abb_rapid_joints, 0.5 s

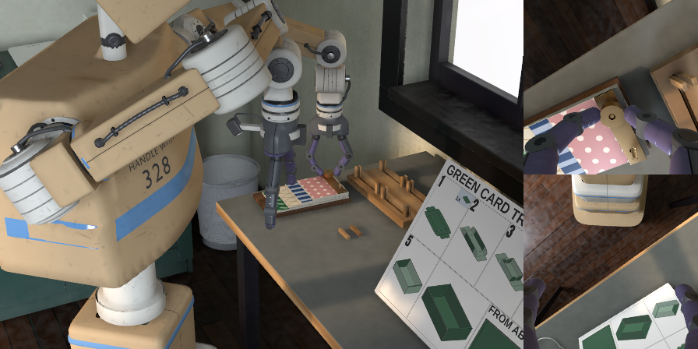R joints 122 -12 -88 90 -84 30 105, 283 22 313, 0 0 -100, 0 100 0, 126, tips 0 -74 146, 0 74 147. L joints 36 83 -56 74 -69 0 -89, 245 633 50, -1 0 -100, 98 21 -1, 21, tips 0 21 146, 0 -17 146. Torso joints 515. Base. Camera 587 -1194 1015, -24 85 -46, 97 26 -2
T_ROB_R: MoveAbsJ [122.3,-12.4,-88.4,90.1,-84.0,30.4,104.6], vmax, fine, tool0;
T_ROB_R: g_MoveTo 126.1;
T_ROB_R: Set_thumb [0.0,-74.4,146.1];
T_ROB_R: Set_index [0.0,73.6,146.7];
T_ROB_L: MoveAbsJ [35.7,83.5,-55.9,74.3,-68.5,0.2,-88.9], vmax, fine, tool0;
T_ROB_L: g_MoveTo 21.4;
T_ROB_L: Set_thumb [0.0,20.9,145.9];
T_ROB_L: Set_index [0.0,-17.1,146.5];
Set_torso [515.4];
Set_base [0.0,0.0,0.0];

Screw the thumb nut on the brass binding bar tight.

T_ROB_R: MoveAbsJ [122.3,-12.5,-88.5,90.0,-84.0,30.4,104.6], vmax, fine, tool0;
T_ROB_L: MoveAbsJ [35.5,83.7,-56.7,74.6,-67.2,0.7,-99.2], vmax, fine, tool0;
T_ROB_L: g_MoveTo 1.8;
T_ROB_L: Set_thumb [0.0,-7.2,132.9];
T_ROB_L: Set_index [0.0,18.4,125.2];
Set_base [0.1,0.0,0.0];
